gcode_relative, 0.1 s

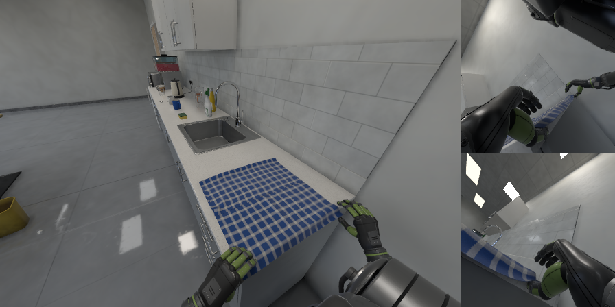R 234 -597 13, 91 -33 -27, 25 -9 96, 40, tips 16 19 125, 21 75 125, 4 75 125, -12 75 121, -28 79 110. L 243 -176 10, 18 -86 -47, -10 46 -88, 38, tips 15 -20 124, 21 -73 125, 4 -73 125, -12 -73 121, -28 -75 109. Head -28 33. Camera 99 -44 524, 74 -39 -55, -47 -88 0

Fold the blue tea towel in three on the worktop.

T1 G91 G1 X-0.6 Y0.2 Z0.1 A0.0 B0.0 C0.0 S32.3
T1 M100 (index) 0.0 -1.2 0.0
T1 M100 (middle) 0.0 -1.2 0.0
T1 M100 (ring) 0.0 -1.2 0.0
T2 G91 G1 X0.0 Y0.0 Z0.0 A0.0 B0.0 C0.0 S30.4
T2 M100 (thumb) 0.0 -1.1 0.0
T2 M100 (index) 0.0 1.0 0.0
T2 M100 (middle) 0.0 1.2 0.0
T2 M100 (ring) 0.0 1.2 0.0
T2 M100 (little) 0.0 1.1 0.0
